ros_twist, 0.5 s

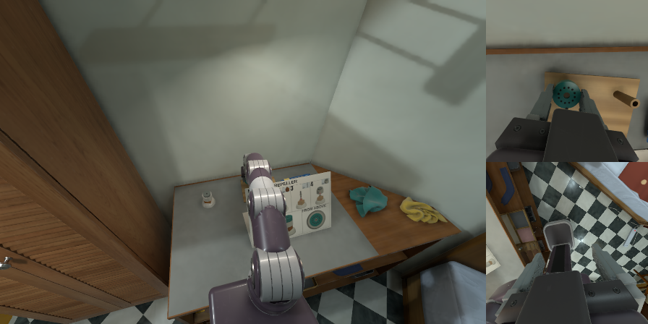R 313 -155 380, 0 0 -100, 0 -100 0, 94. L 155 786 47, 5 26 -97, 98 -19 0, 51. Base. Head 77 43. Camera -40 85 873, 16 71 -68, 98 -22 0

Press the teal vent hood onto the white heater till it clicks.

right_twist: {linear: {x: -0.002, y: -0.001, z: 0.000}, angular: {x: 0.00, y: 0.00, z: 0.00}}
right_gripper: {position: 0.094}
left_twist: {linear: {x: -0.197, y: -0.072, z: 0.089}, angular: {x: 0.17, y: -0.07, z: -0.15}}
left_gripper: {position: 0.031}
cmd_vel: {linear: {x: 0.000, y: 0.000}, angular: {z: 0.000}}
head: {pan: 0.00, tilt: 0.00}
